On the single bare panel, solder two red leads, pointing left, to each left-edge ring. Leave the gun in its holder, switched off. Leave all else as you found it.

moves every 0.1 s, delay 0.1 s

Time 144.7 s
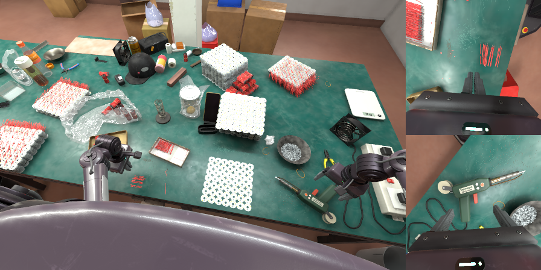C558 R624681300500600501435499576093e611602227 L418695325499600500484499401004e442624242 E512558

hold
hold
hold
hold
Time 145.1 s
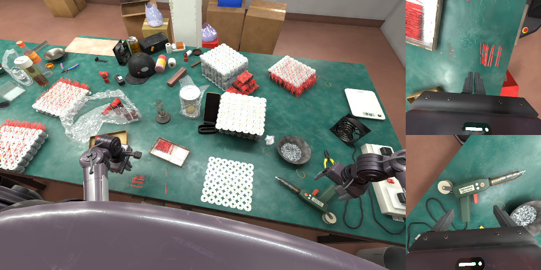C558 R624681300500600501435499576093e611602227 L418695325499600500484499401004e442624242 E512558

hold
hold
hold
hold
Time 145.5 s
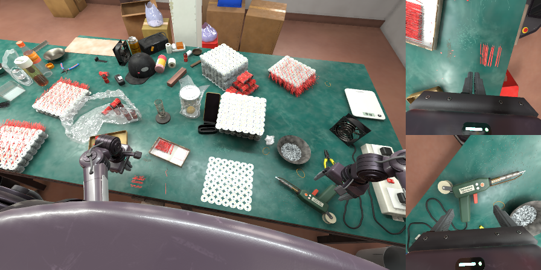C558 R624681300500600501435499576093e611602227 L418695325499600500484499401004e442624242 E512558

hold
hold
hold
hold
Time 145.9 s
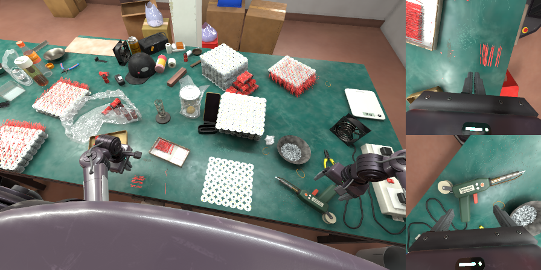C558 R624681300500600501435499576093e611602227 L418695325499600500484499401004e442624242 E512558

hold
hold
hold
hold
